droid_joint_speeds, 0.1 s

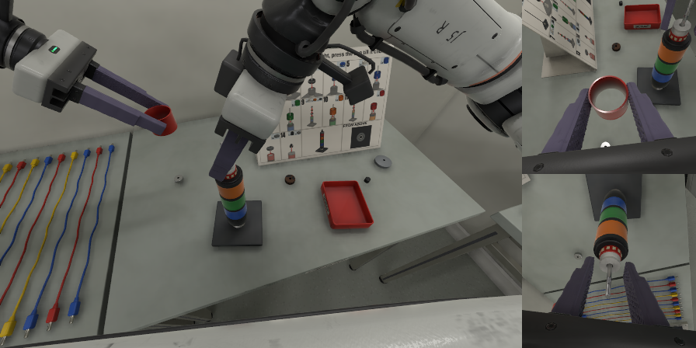R joints 90 23 -64 117 -88 89 23, 366 34 240, 13 41 -90, -95 31 0, 41. L joints 77 57 -56 97 117 -80 -43, 484 161 247, 8 -70 -71, -99 -11 0, 49. Torso joints 321. Base. Head -5 52. Camera 145 -7 483, 61 -5 -79, -9 -100 0

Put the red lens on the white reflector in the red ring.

[0.00, 0.00, 0.00, 0.00, 0.00, 0.00, 0.00, 0.61, 0.00, 0.00, 0.00, 0.00, 0.00, 0.00, 0.00, 0.64, 0.000, 0.000, 0.000, 0.00, 0.00, 0.00]
